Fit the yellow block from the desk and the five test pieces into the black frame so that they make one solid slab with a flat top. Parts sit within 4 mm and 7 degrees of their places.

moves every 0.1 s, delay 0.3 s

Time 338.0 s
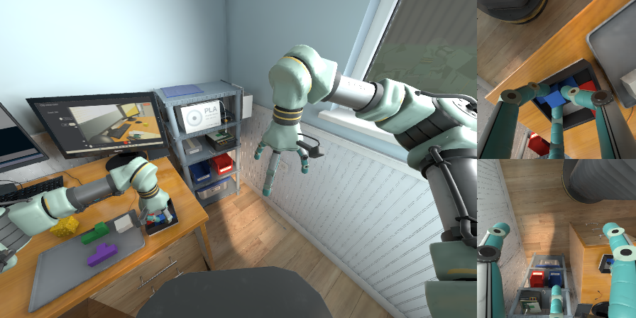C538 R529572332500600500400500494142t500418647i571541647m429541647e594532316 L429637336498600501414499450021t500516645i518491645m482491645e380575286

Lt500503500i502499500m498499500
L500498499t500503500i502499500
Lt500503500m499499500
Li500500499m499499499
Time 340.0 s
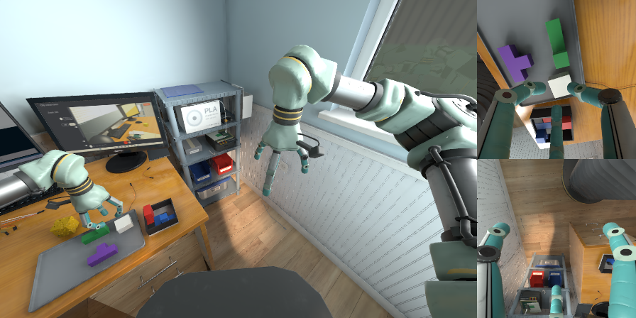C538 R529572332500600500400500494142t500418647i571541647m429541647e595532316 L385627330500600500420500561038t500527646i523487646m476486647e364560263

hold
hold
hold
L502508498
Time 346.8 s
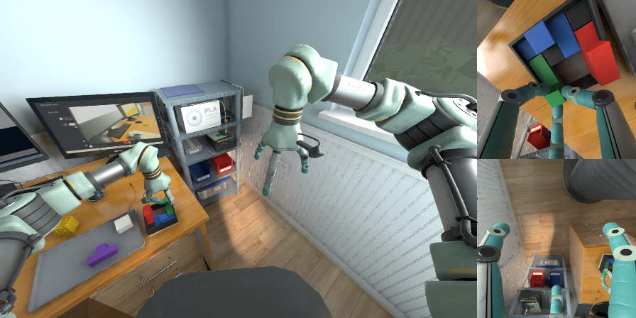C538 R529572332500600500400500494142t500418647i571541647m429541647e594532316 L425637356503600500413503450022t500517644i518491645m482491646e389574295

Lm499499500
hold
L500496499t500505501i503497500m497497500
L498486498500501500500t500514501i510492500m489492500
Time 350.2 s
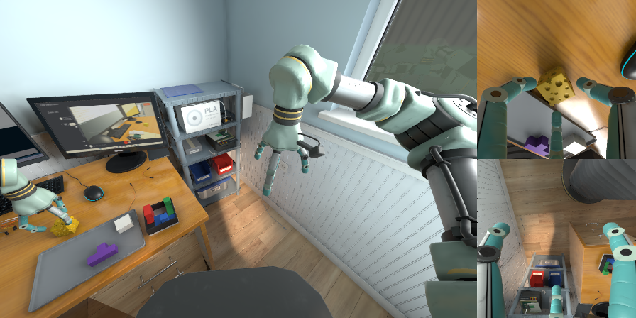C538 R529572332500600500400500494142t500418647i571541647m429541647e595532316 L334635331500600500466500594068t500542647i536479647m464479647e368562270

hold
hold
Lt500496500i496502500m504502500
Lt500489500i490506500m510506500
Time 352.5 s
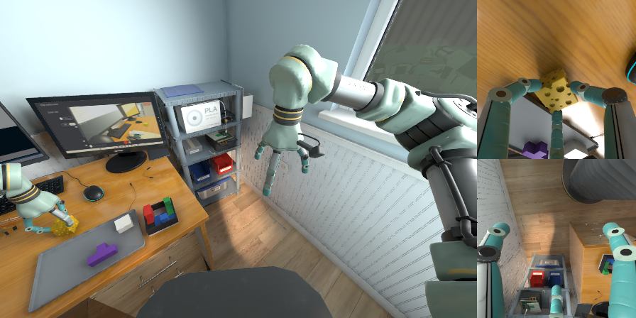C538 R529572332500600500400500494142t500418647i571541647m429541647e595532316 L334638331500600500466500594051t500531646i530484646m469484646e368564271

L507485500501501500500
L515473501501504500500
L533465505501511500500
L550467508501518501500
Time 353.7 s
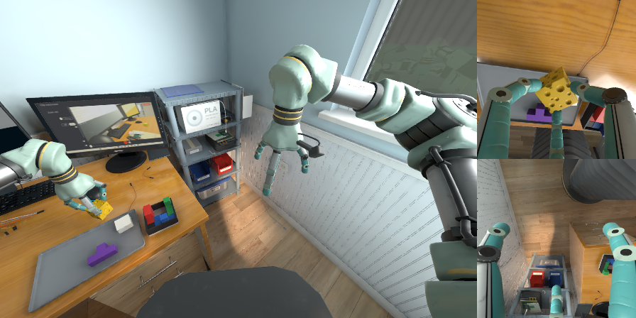C538 R529572332500600500400500494142t500418647i571541647m429541647e595532316 L374621339501600504529496595051t500531646i531484646m470483646e365556266

L570493513502533498500
L564497512501527498500i485505496m515505496
L549503509501518499500
L532508506500510499500
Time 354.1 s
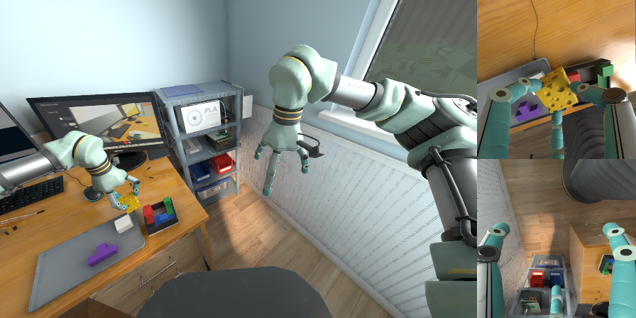C538 R529572332500600500400500494142t500418647i571541647m429541647e595532316 L401618345505600505572493569051t500531646i531484646m470483646e370554275

L515508502500504499500
L506503500
hold
hold
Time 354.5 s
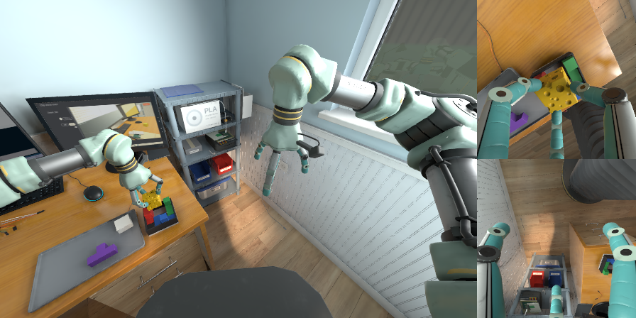C538 R529572332500600500400500494142t500418647i571541647m429541647e594532316 L417620348507600504586491551051t500531646i531484646m470483646e376555285

hold
Li484504495
hold
L499499499
hold
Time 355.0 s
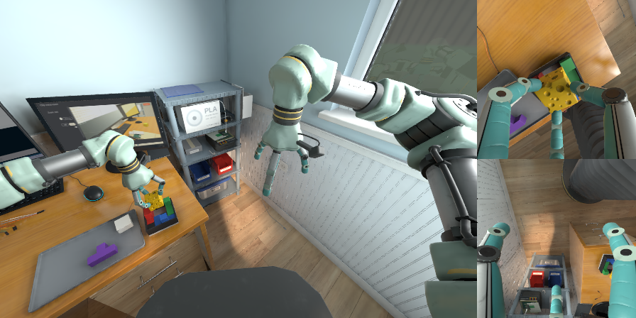C538 R529572332500600500400500494142t500418647i571541647m429541647e594532316 L418621348508600504586491550051t500531646i531484646m470483646e377556286

hold
hold
L501499499
L500501499501500500500
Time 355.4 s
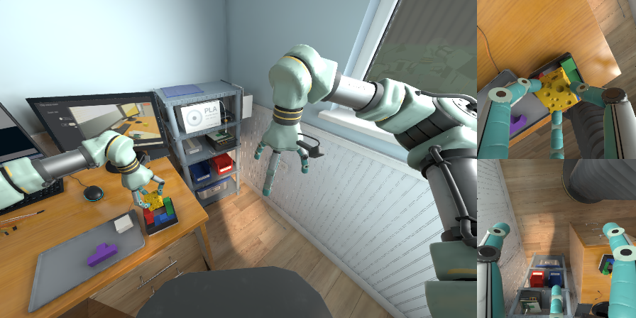C538 R529572332500600500400500494142t500418647i571541647m429541647e594532316 L418621348508600504586491551051t500531646i530483646m470483646e377556285

L500503499
L500504499
L501504499501500500500
L500503499
hold
L501500500499500503500
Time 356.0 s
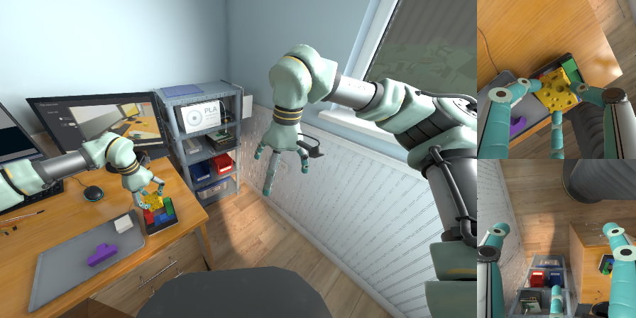C538 R529572332500600500400500494142t500418647i571541647m429541647e594532316 L418622348508600505586490551051t500531646i530483646m470483647e377557285

L504501501496500507500
L506502502495500509500
L505503501
L502504500
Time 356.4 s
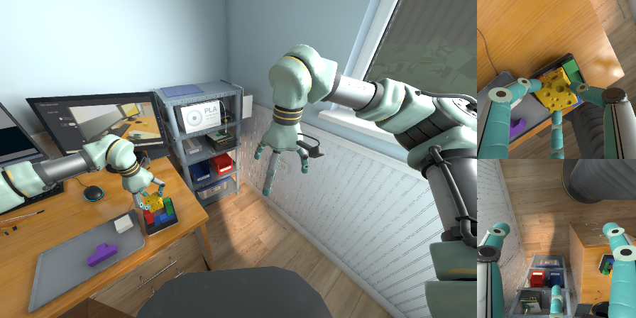C538 R529572332500600500400500494142t500418647i571541647m429541647e594532316 L418624348508600506586490551051t500531646i530483646m470483647e377557285

L501505498
L501505498
L501505498
L501505499
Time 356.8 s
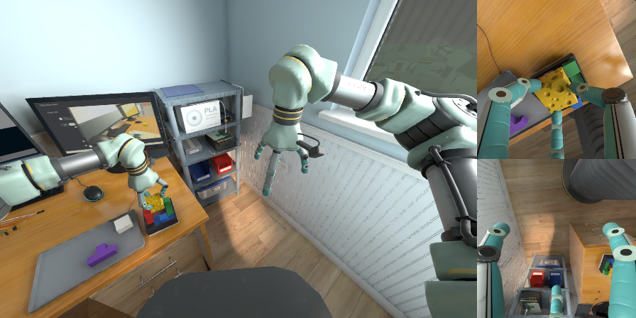C538 R529572332500600500400500494142t500418647i571541647m429541647e594532316 L418625349499600501586500551051t500531646i530483646m470483647e380556290

L501504500
L500502500t500495498m516505495
L500503500
L500504499
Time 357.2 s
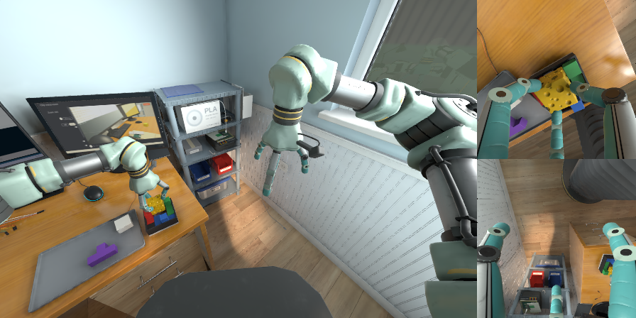C538 R529572332500600500400500494142t500418647i571541647m429541647e594532316 L419628349500600501586500551051t500531646i530483646m470483647e381558290

L500505499
L500505499
L500505500
L500505500
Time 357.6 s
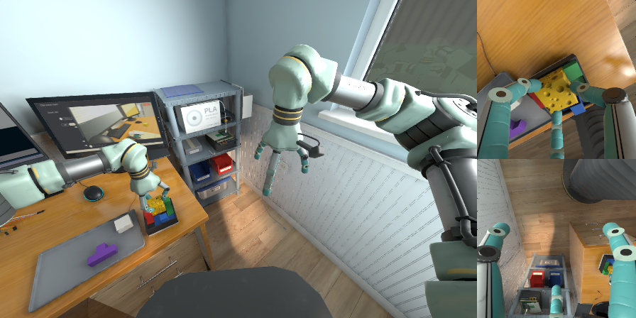C538 R529572332500600500400500494142t500418647i571541647m429541647e594532316 L419630349500600501586500551051t500531645i530483646m469483646e381559290

L500504499
L500502499
hold
hold
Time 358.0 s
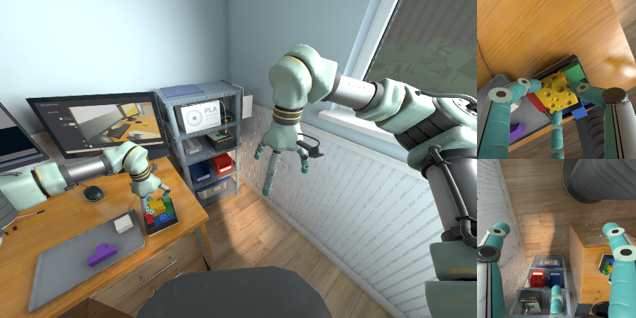C538 R529572332500600500400500494142t500418647i571541647m429541647e594532316 L419632349500600501586500551051t500531645i530483646m469483646e381560290

Lt500496500i486505496m515505496
L500498499t500498500i494502499m507502499
L500497499t500501500i501500500m500499500
Lt500502499i501499500m499499500
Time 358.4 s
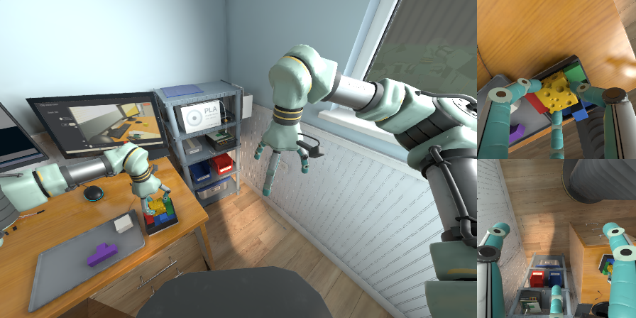C538 R529572332500600500400500494142t500418647i571541647m429541647e594532316 L418633349500600501586500551051t500531645i530483646m469483646e381561290

Lt500503500i502498500m498498500
L501498499t500504500i503498500m497498500
Li503498500
L501498499t500504500
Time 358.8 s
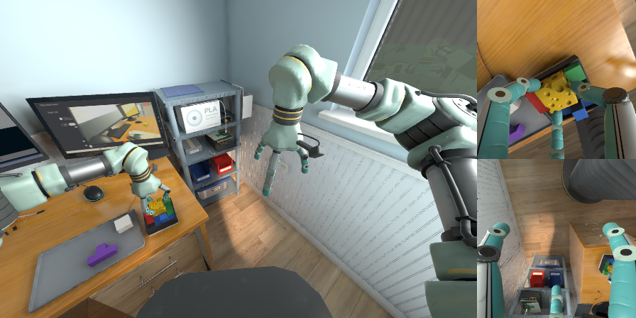C538 R529572332500600500400500494142t500418647i571541647m429541647e594532316 L418633349500600501586500551055t500533645i532482647m467482647e381560290

Lt500503501m500499500
L499497497500501500500t500503501
L493493489500507500500t500502501
L485488479500514500500
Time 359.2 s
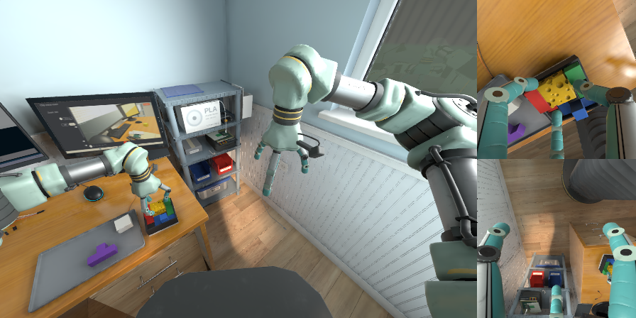C538 R529572332500600500400500494142t500418647i571541647m429541647e594532316 L418633349500600501586500551062t500537646i534480647m465481647e381560290

L475488466500528500500t500501500
L467491457500540500500
L465496453499548500500
L466497455499551500500
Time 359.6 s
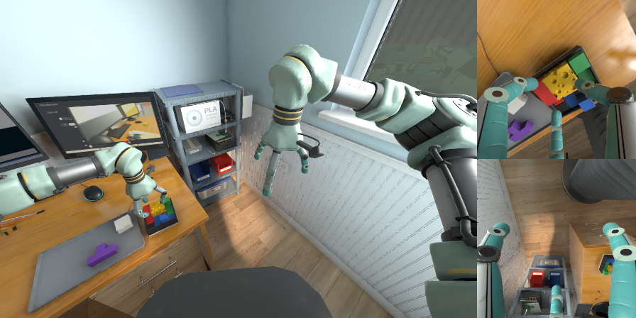C538 R529572332500600500400500494142t500418647i571541647m429541647e594532316 L415630344500600501592500540063t500539647i535480647m465480647e378559287

L467499457499552500500
L467500457500552501500
L466503455500549501500
L467506455499544501500
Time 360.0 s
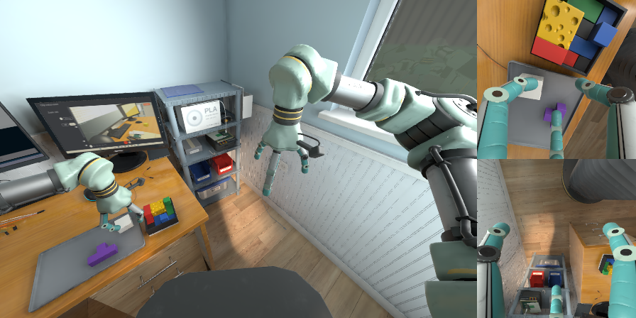C538 R529572332500600500400500494142t500418647i571541647m429541647e595532316 L402629328500600501598500480064t500540647i535480647m465480647e367555271

L473511464499532500500
L483514476499519500500
L492511488
L498504496500503500500
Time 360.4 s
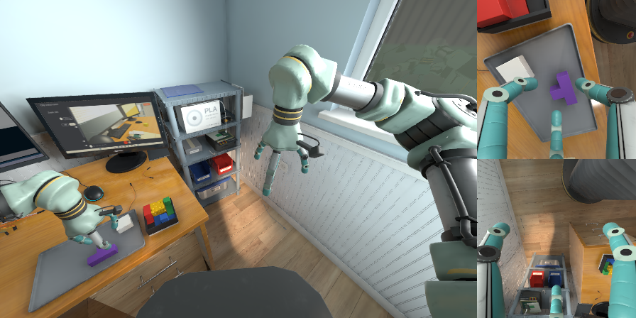C538 R529572332500600500400500494142t500418647i571541647m429541647e595532316 L391630314500600501573501432064t500540647i535480647m465480647e360554252

hold
hold
hold
L501508499500499501500t500496500i496502500m504502500
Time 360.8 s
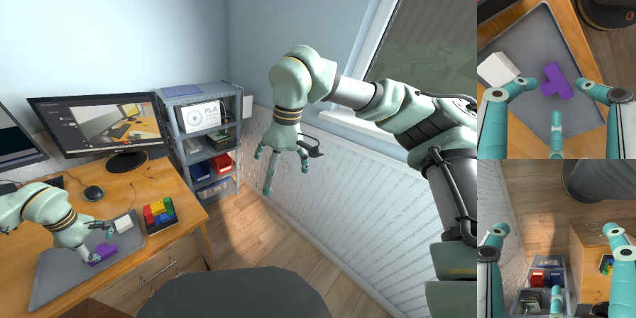C538 R529572333500600500400500494142t500418647i571541647m429541647e595532316 L386635308500600500560500420064t500540647i535480647m465480647e359555246

L501517499t500497499i496502499m504502499
L501522499t500493499i491505498m508505498
L501518499t500499500i498501500m501501500
L501511499t500496499i495503499m505503499
Lt500500501i502499501m499499501
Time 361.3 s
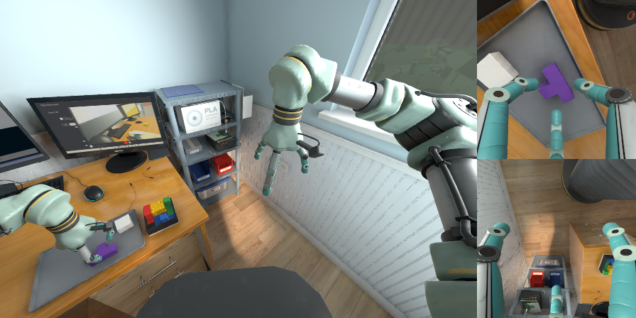C538 R529572333500600500400500494142t500418647i571541647m429541647e595532317 L386638308500600500561500421059t500537646i532482647m468481647e359556247

hold
Lt500501501
hold
Lt500495500i496502500m503502500
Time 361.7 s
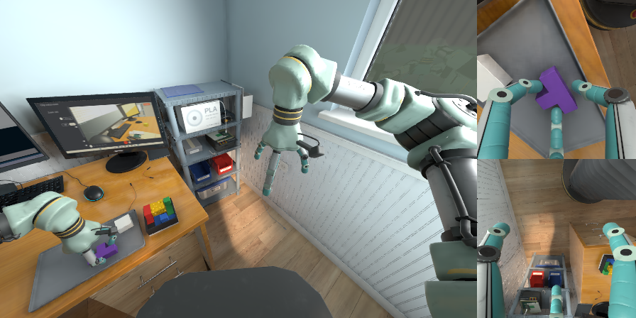C538 R529572332500600500400500494142t500418647i571541647m429541647e595532316 L386643308500600500561500421049t500534646i528484646m472484646e359558248

Lt500488500i490506500m510506500
Lt500496499i495502499m504503499
Lt500498500i498501500m502501500
Lt500498500i498501500m502501500
Lt500494499i495503499m505503499
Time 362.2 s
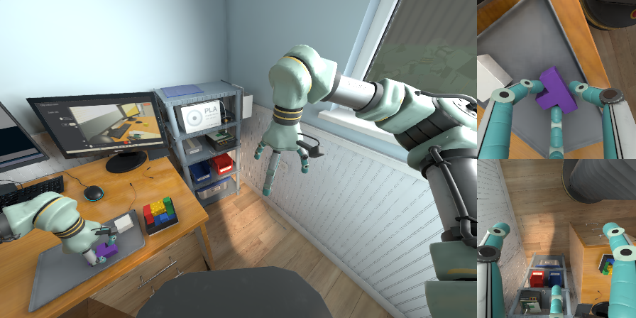C538 R529572332500600500400500494142t500418647i571541647m429541647e595532316 L386643308500600500561500421040t500527647i525486647m475486647e359558248

Lt500497500i498501500m502501500
Lt500498499i498501499m502501499
Lt500495498i495504498m505504498
Lt500491496i490507495m510507495
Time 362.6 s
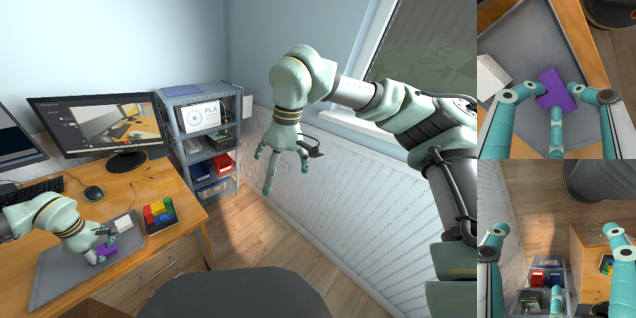C538 R529572332500600500400500494142t500418647i571541647m429541647e595532316 L386643308500600500561500421035t500525647i522487646m478487646e359558248

Lt500490496i490507495m510507495
Li491507496m509506496
Lt500490497i493507497m507506497
hold
Lm507507497
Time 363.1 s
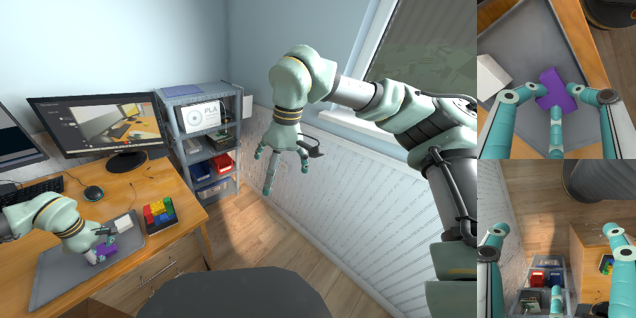C538 R529572332500600500400500494142t500418647i571541647m429541647e595532316 L386643308500600500561500421030t500524646i519488645m481488645e359558248

hold
L501496500
L503486501500499500500
L508473505500496500500
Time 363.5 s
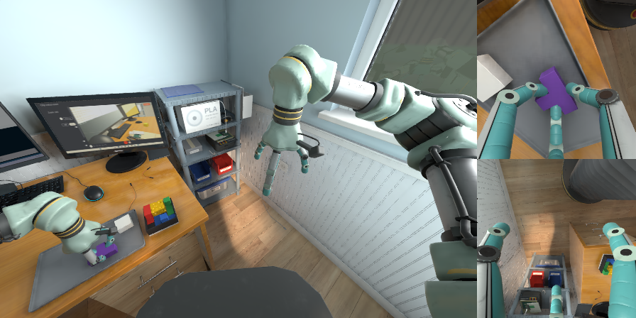C538 R529572332500600500400500494142t500418647i571541647m429541647e595532316 L386643308500600500561500421030t500524646i519488645m481488645e359558248

L520463515499487501500e504488521
L532461526497477502500e511486539
L541467535495466502500t500489496i494508497m506508497e518487556
L545476538494458502500
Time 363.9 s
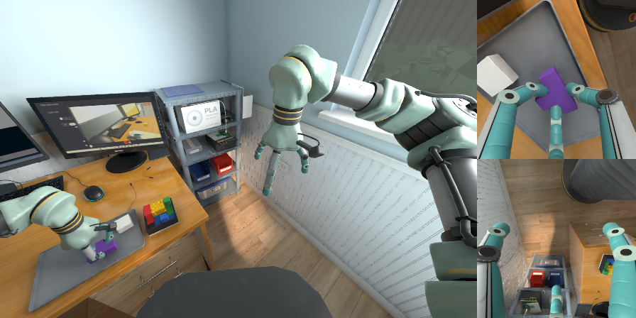C538 R529572332500600500400500494142t500418647i571541647m429541647e595532316 L388637309500600500564500423030t500524646i519488645m481488645e359557248

L546484538494453501500
L544489536494451501500
L543491535494451500500
L544492535494452499500
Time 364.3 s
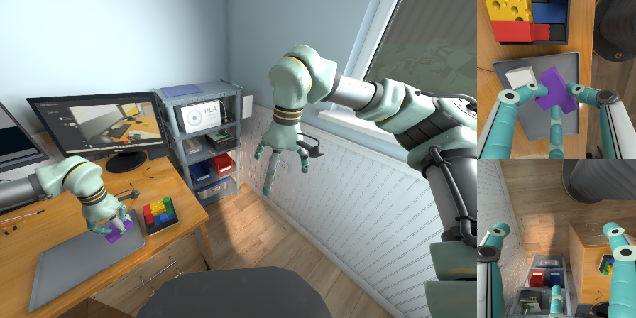C538 R529572333500600500400500494142t500418647i571541647m429541647e595532316 L400627320498600495587499451030t500524646i519488645m481489645e365552265

L545494536495456498500
L544498536496461498500
L534504528498472498500
L523509517499484499500
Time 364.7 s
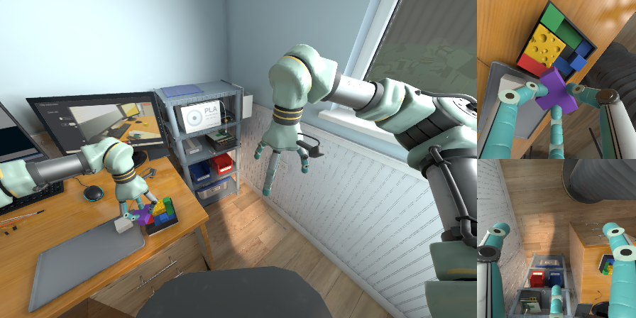C538 R529572332500600500400500494142t500418647i571541647m429541647e594531316 L418623335505599486598497520030t500524647i519489645m481489645e375553283

L511507507500493499500i495508497m505508497
L504503502
hold
hold
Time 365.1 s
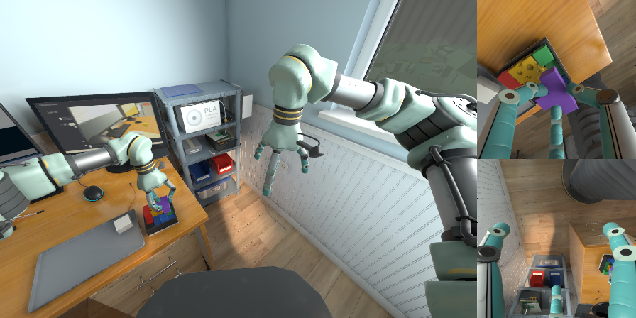C538 R529572332500600500400500494142t500418647i571541647m429541647e594531316 L429625345512598485587497550030t500525647i519489645m481489645e385557294

hold
hold
L500500499499501500500
L500502499498501501500i495509497m504508497
L500504499498501501500
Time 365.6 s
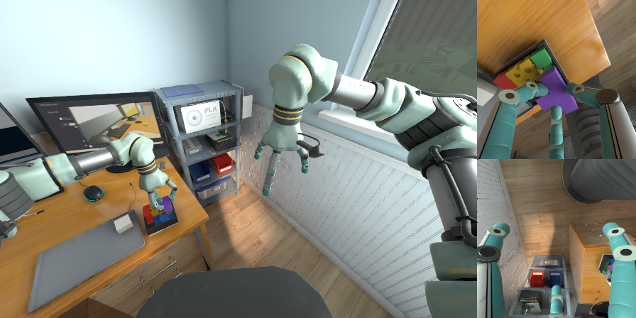C538 R529572332500600500400500494142t500418647i571541647m429541647e594531316 L430626346513598486586496551030t500525647i519489645m481489645e386558295

L500505499
L501506499499500500500
L501506498
L501504499
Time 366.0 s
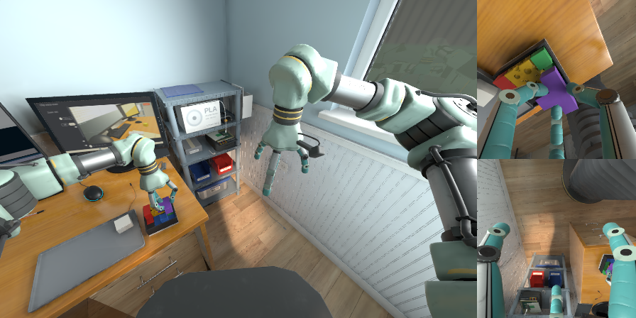C538 R529572332500600500400500494142t500418647i571541647m429541647e594531316 L430628346512598484586498550030t500525647i519489646m481489645e386558296

L499501500
L500499500503500502500t500489495i496508497m503508498
L501499498508500505500
L503500496512500507500
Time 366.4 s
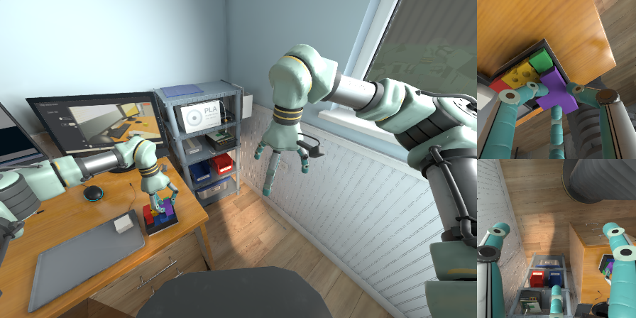C538 R529572332500600500400500494142t500418647i571541647m429541647e594531316 L430630346512598483586498551030t500525647i519489646m481489645e387560296

L503500495513500507500
L502501495510500505500
L501503496
L500504498502500501500
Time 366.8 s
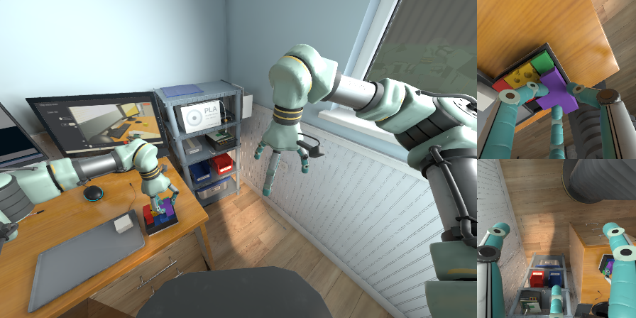C538 R529572332500600500400500494142t500418647i571541647m429541647e594531316 L430631345506600493586499550030t500525646i519489645m481489646e385560294

L500504498
L500502498
hold
hold
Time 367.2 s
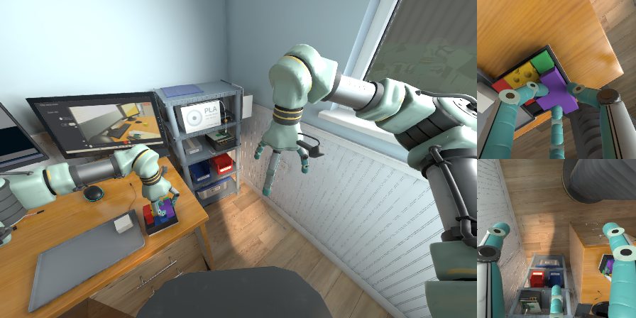C538 R529572332500600500400500494142t500418647i571541647m429541647e594531316 L430632345502600500586498550030t500525646i519489645m481489646e383560293

hold
Lt500492497i498505498m502505498
Lt500498500i499501500m501501500
L501497500t500501500i501499500m499499500
Lt500502500i502499500m498499500
L500497499t500503500i503499500m496498500
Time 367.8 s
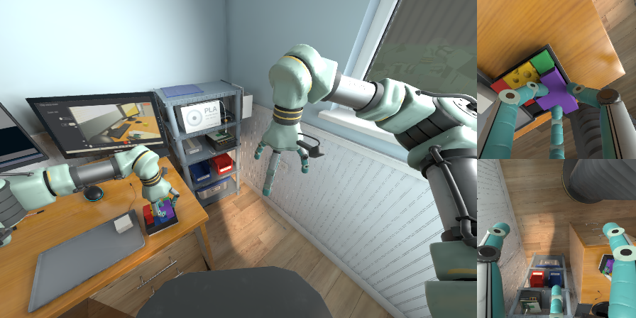C538 R529572332500600500400500494142t500418647i571541647m429541647e594531316 L430633345502600500586498550030t500525646i519489645m481489646e383561292

Lt500503500i503499500
Li503499500m497499500
Li503498500m497498500
Li503498501
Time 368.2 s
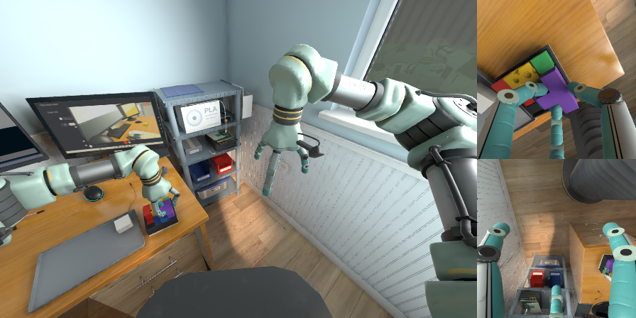C538 R529572332500600500400500494142t500418647i571541647m429541647e594531316 L430632345502600500586498550034t500528647i520488646m479488646e383561292

L502498499
L505495501500500501500m499499501
L509491503
L512492505500500502500
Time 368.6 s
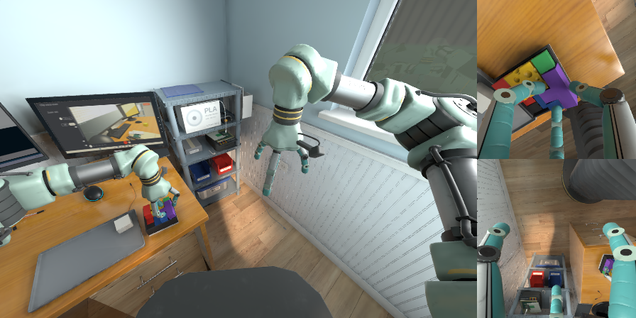C538 R529572332500600500400500494142t500418647i571541647m429541647e594531316 L430632345502600500586498550042t500530647i525486646m475486646e383561292

L513496505
L509499503
hold
hold
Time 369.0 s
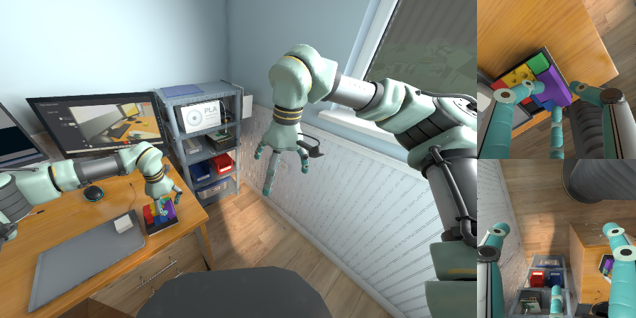C538 R529572332500600500400500494142t500418647i571541647m429541647e594531316 L433630346501600500587500550043t500530647i525486647m474485647e385559294

hold
L500500499
L501502499
L501504499
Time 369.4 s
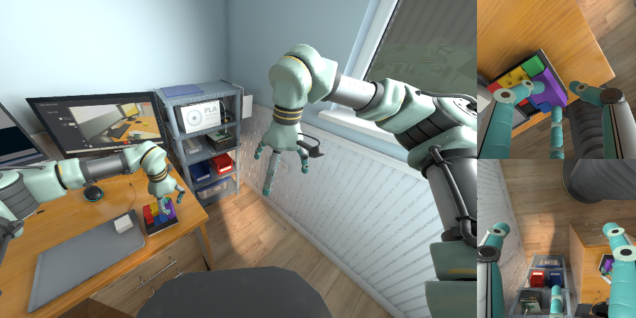C538 R529572332500600500400500494142t500418647i571541647m429541647e594531316 L435631347500600500586500550043t500530647i525486647m474485647e387559296

L501505499
L500507499i501500500
L500499499
hold
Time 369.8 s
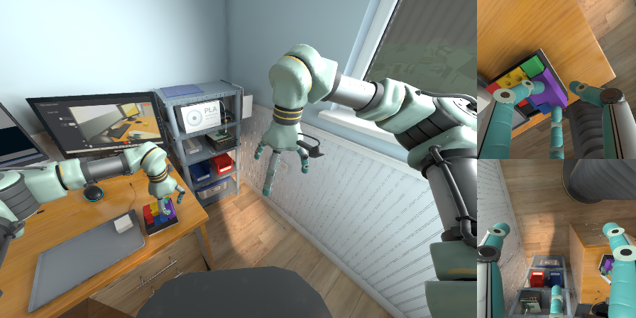C538 R529572332500600500400500494142t500418647i571541647m429541647e594531316 L435631347500600500586500550044t500530647i525485646m474485647e387560296

Li501499501
hold
hold
hold
